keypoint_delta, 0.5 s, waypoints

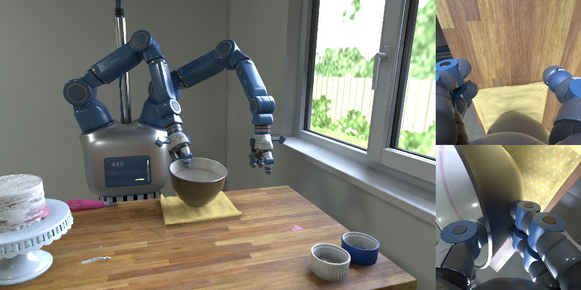R -122 331 1086, 30 86 -42, -49 51 70, 3, tips 0 -16 116, 15 11 120, -16 10 120. L 165 333 1084, 3 100 -9, 26 -9 -96, 74, tips 0 49 116, 15 -47 117, -15 -47 117. Camera 469, 0 23 97, 100 -1 0

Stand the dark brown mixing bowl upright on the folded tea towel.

R502499501498501501502496495t500523481i500481488m500481487 L499500500502499496500500504t500500500i500500500m500500500
